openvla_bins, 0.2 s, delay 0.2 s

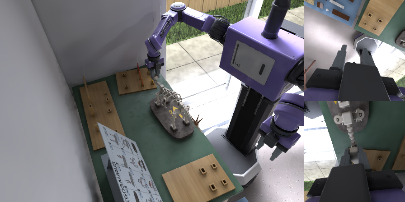R 18 -142 1289, 5 68 74, -88 38 -29, 22. L 377 162 742, 4 68 74, -59 -58 56, 40. Base. Camera 1822, -4 -67 -74

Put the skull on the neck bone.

128 130 130 128 128 128 31 128 128 128 128 128 128 110 128 128 128
